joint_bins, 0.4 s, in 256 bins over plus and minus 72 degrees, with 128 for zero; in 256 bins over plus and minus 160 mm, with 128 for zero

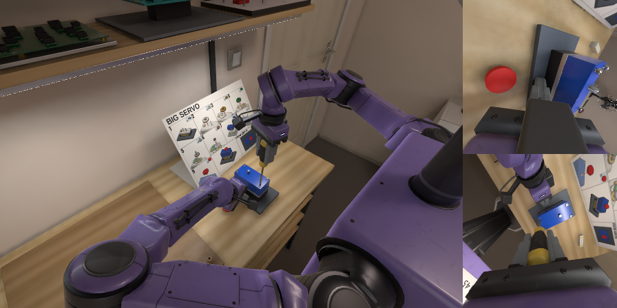R joints 99 19 105 105 -29 -132 -121, 380 11 1098, 0 0 -100, 98 -20 0, 30. L joints 107 48 51 121 -66 -29 68, 418 46 889, 7 -63 -77, 8 -77 64, 0. Torso joints 750. Base. Camera 108 388 1523, 54 -49 -68, -67 -75 1

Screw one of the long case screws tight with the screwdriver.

147 130 110 128 128 151 196 55 128 128 128 128 128 128 128 0 129 128 128 128
